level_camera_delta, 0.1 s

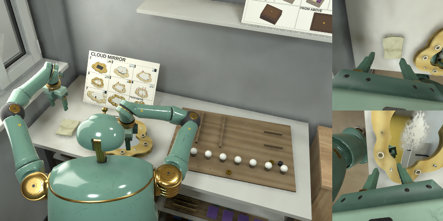R -152 1074 1025, 0 100 1, 0 -1 100, 51. L -518 1022 1227, 1 100 0, 92 -1 -40, 70. Base. Camera 1163, 1 65 76, 100 -2 0

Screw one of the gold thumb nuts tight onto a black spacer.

R552499495499484500498 L500500500 B500500500
